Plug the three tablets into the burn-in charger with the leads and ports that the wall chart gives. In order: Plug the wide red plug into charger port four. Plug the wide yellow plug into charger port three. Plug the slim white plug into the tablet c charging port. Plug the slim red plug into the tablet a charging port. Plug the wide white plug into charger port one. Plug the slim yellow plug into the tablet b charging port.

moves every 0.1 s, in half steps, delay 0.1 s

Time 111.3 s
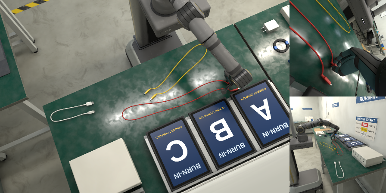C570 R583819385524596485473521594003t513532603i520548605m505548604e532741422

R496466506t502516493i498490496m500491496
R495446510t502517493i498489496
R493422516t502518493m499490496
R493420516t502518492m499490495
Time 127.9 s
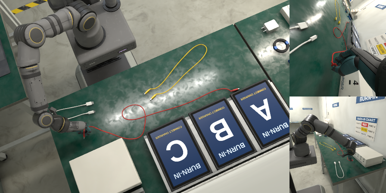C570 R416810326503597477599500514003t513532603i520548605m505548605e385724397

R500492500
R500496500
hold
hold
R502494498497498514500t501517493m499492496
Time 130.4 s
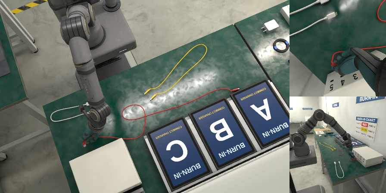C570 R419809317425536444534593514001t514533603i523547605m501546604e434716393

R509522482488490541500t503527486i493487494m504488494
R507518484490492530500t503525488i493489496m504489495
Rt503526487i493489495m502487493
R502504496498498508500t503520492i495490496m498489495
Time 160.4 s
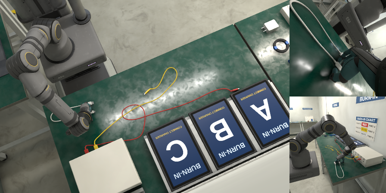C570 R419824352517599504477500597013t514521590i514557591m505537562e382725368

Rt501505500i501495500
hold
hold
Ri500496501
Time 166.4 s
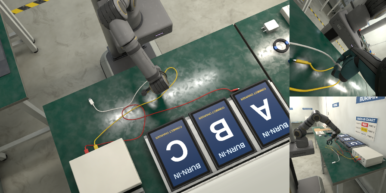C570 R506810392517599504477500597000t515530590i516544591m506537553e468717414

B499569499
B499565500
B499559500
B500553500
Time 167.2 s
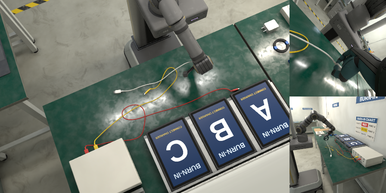C570 R546810409516599504477500597000t515530590i516544591m506537553e507717431

B500515500
B500507500
hold
hold
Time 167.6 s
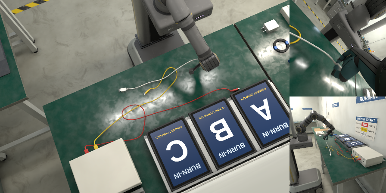C570 R549810411517599504477500597000t515530590i516544591m506537553e511717433

hold
hold
R496488496490510505500
R490478491479518509500
R485472483469528514500
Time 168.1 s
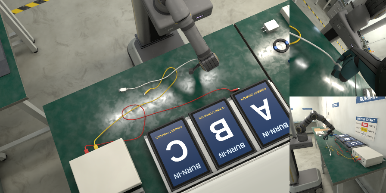C570 R549809411516599502479501598000t515530590i516544591m506537553e511715435

R479474477465532516500
R474478467463534518500
R468482458461534520500
R461484452461534520500
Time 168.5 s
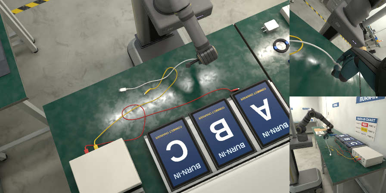C570 R545805407506598483494518598000t515530590i516544591m506537553e511709442

R457486446461534520500t501509496i502490494
R453488441461534518500t501508497i502491495
R449490435461536518500
R446492431461536520500
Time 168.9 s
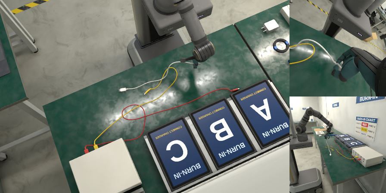C570 R539803398492593464508537593000t515530590i516544591m506537553e512706446

R444496427461536520500
R442498425461534520500
R440500425459534520500t501511495i502490493
R440502423459534520500t502512494i503488492
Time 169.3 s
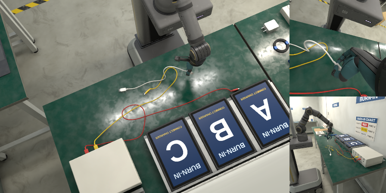C570 R530803387475583449519556581000t515530590i516544592m506537553e513705446

R438504421459534520500t502514492i503487490
R438506421461534518500t502516491i503485488
R438510421461534518500t503517490i504484487
R440512421461534518500t503518489i504483486
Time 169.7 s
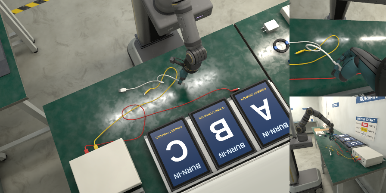C570 R520803375458568440526573564000t515531590i516544591m506537553e515707444

R442514423459534520500
R446514425459536520500t502517490
R450516427459534520500
R454518431459534520500
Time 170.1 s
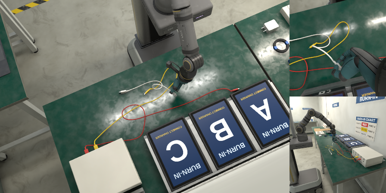C570 R511804364441550437528586543000t515531590i516544591m506537553e519712439

R457520434461534520500
R463524438461534520500
R469526440461534520500
R477536441467528516500
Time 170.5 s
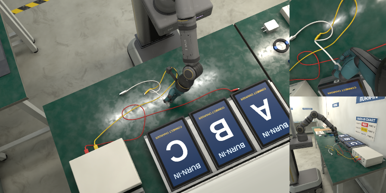C570 R504807354426532441525595520000t515531590i516544591m506537553e525719433

R483542441475520513500
R490536455
hold
hold
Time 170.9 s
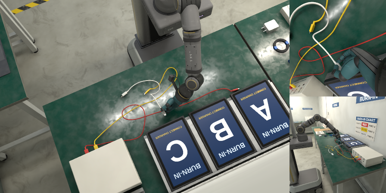C570 R502812346418520447520598505000t515531590i516544591m506537553e529728427

Rt501513493i503486489m500501499
Rt501509497i502490493
Rt501507498i502491494
hold
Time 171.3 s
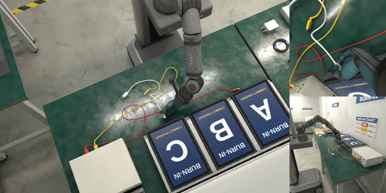C570 R502813345418519446519598505000t515531590i516544592m506538552e529729427

Rt501508497
hold
hold
R493500484504508508500
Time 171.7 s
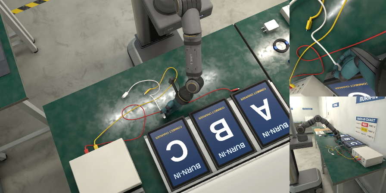C570 R502813345418519446519598505000t515530591i516544592m506538552e529729427

R488502469509516513500
R490502463509516513500
R496502470508512508500t501509496i502490493m500500501
Rt501511494i502489491
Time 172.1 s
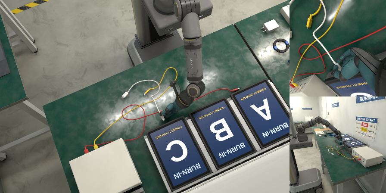C570 R500813342414516452515599507000t515530591i516544592m506538552e529737423

Rt501513493i503487490
Rt501509496i502490493
Rt501508497i501491494
hold
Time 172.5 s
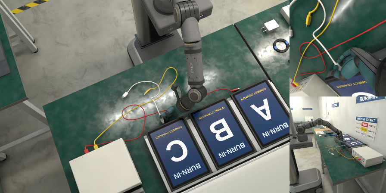C570 R500813340413516454514599508000t515530591i516544591m506538553e529739423

hold
R502500496
R504500492
R507502488
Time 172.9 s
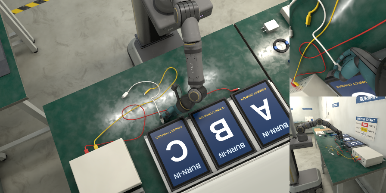C570 R500813340413516454514599508000t515530591i517544592m506538553e529739422

R507502488
R505500490
Rt501509496i501490493
Rt501511494i502489491
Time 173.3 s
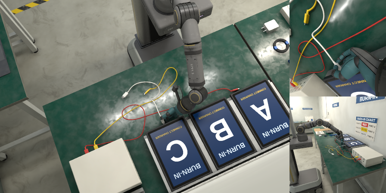C570 R501813339413516454514599508000t515530591i517544592m506538553e529741422

Rt501513493i502487490
Rt502515492i503486489
Rt502516491i504484487
Rt502518490i504483486
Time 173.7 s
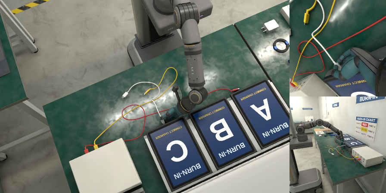C570 R501813339413516454514599508000t516530590i516544591m506538553e529741422

R504498496
hold
Rt501517490
hold
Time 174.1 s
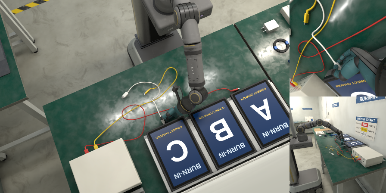C570 R501813339413516454513599508000t516531590i516544591m506538553e529741422

R502498500
R498498506
R498496508
R498494508
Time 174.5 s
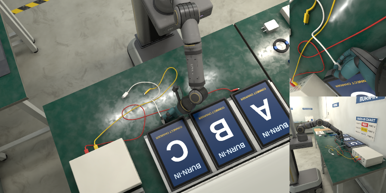C570 R501813339413516454514599508000t516531590i516544591m506538553e529740422

R498494502t501512494i503486489m500500499
R502496494t500508497i502490493
R502498492t500506497i502491493
hold
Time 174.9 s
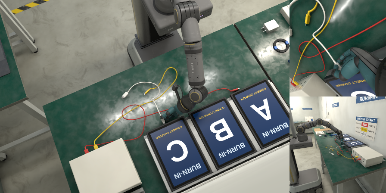C570 R501813339413516454514599508000t515531590i516544592m506538552e529740422

R502498496
Rt501510496i502489492
Rt501512495i502488491m500500501
Rt502514494i503486490
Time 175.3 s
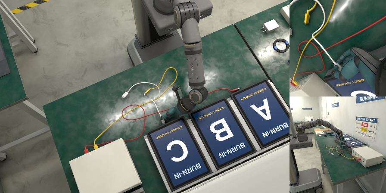C570 R501813339413516454514599508000t515530590i516544591m506538552e529740422

Rt502516492i503484488
Rt502517490i504483485
R500500498498500496500
R500500496495500490500
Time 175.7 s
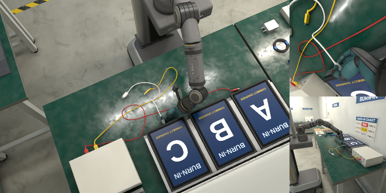C570 R501813339413516454514599508000t515531590i516544592m506538553e529740422

R502500494493500488500
R505498490
R509498482
R513496477
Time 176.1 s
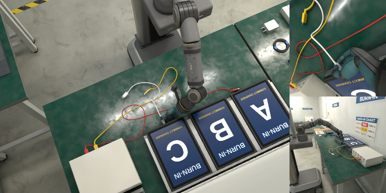C570 R501813338413519454518598505000t515531590i516544591m506538553e528739422

R513498475
hold
hold
Rt501517490i504483488
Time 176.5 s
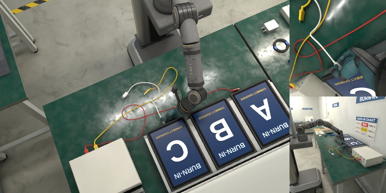C570 R502813337413519454519598505000t517531589i516544591m506538553e527741421

hold
hold
R504496498
R500498506t500513493i503487491
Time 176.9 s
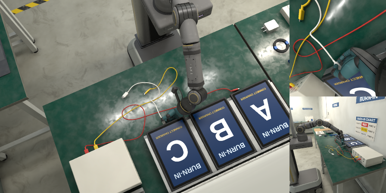C570 R502813336414519453519598506000t517532589i516544592m506538553e527741422

R500498508t500504498i501495497
Rt500499500i500500499
Rt500498500i500501500
Rt501498500i500502500
